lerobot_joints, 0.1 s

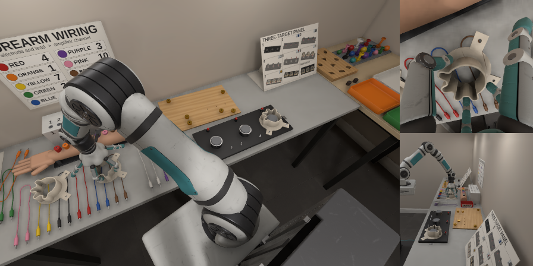R joints -26 42 98 0 39 -158, 562 242 41, 0 0 -100, -100 -7 0, 91, tips 0 -54 147, 110 -36 132, 31 43 147, -31 43 146, -113 -36 129. Torso joints 679. Base. Head -37 54. Camera 2 144 816, 47 -36 -80, -60 -80 0
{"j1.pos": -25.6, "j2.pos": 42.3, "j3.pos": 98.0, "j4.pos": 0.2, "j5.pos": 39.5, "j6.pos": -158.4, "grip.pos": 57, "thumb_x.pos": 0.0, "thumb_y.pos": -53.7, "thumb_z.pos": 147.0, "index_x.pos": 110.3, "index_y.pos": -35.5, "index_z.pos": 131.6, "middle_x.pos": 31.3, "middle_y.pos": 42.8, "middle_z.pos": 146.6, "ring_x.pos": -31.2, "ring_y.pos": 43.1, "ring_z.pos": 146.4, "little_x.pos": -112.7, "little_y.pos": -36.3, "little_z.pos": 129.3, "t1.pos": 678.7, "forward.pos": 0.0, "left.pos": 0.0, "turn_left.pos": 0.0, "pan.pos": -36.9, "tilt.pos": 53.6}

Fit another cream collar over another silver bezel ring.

{"j1.pos": -25.6, "j2.pos": 42.3, "j3.pos": 98.0, "j4.pos": 0.2, "j5.pos": 39.5, "j6.pos": -158.4, "grip.pos": 45, "thumb_x.pos": 0.0, "thumb_y.pos": -41.7, "thumb_z.pos": 147.0, "index_x.pos": 113.9, "index_y.pos": -36.6, "index_z.pos": 127.9, "middle_x.pos": 24.3, "middle_y.pos": 33.8, "middle_z.pos": 146.6, "ring_x.pos": -24.2, "ring_y.pos": 34.1, "ring_z.pos": 146.4, "little_x.pos": -111.9, "little_y.pos": -36.1, "little_z.pos": 129.5, "t1.pos": 678.7, "forward.pos": 0.0, "left.pos": 0.1, "turn_left.pos": 0.0, "pan.pos": -36.7, "tilt.pos": 53.5}
